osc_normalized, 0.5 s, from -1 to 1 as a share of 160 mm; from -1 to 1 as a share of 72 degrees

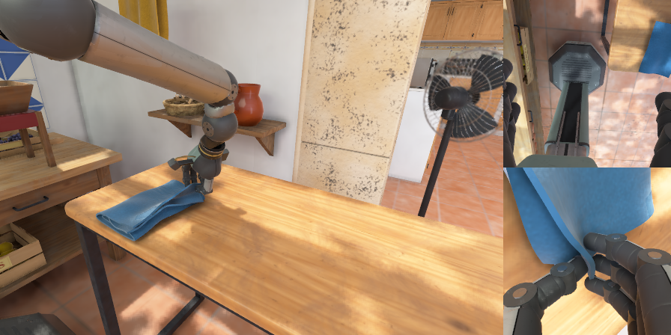R 511 -468 815, 18 50 -85, 29 80 53, 0, tips 0 -7 142, 23 6 144, 0 11 146, -23 3 144. L 482 -64 1307, 0 0 -100, 0 -100 0, 126, tips 0 76 145, 23 -74 147, 0 -74 147, -23 -74 147. Camera 18 -933 1154, 79 47 -39, 52 -86 2

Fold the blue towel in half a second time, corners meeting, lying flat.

[-0.022, -0.047, -0.010, 0.116, -0.040, 0.019, 1.00, 0.000, 0.000, 0.000, 0.000, 0.000, 0.000, 0.000, 0.000, 0.000, 0.000, -0.007, 0.004, 0.000, 0.000, 0.000, 0.000, 0.000, 0.000, -1.00, 0.000, 0.000, 0.000, 0.000, 0.000, 0.000, 0.000, 0.000, 0.000, 0.000, 0.000, 0.000]
